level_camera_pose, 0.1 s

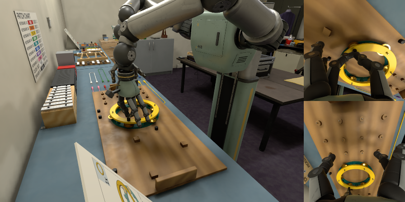R -145 301 905, 0 100 0, 93 0 35, 100, tips 0 -60 145, 23 100 131, 0 58 147, -23 103 129. L -93 348 606, 0 100 0, -77 0 64, 0, tips 0 6 144, 23 -80 144, 0 -4 146, -23 -81 144. Base. Camera 1239, 0 43 90, 100 0 0
R464575476500600500593500535100t500500500i500500500m500500500r500500500 L477587401500600500423500564000t500500500i500500500m500500500r500500500 B500500500

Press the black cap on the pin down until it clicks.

R464575476500600500593500535101i500503497 L477588401500600500423500564000t500473483i500502501m500541467
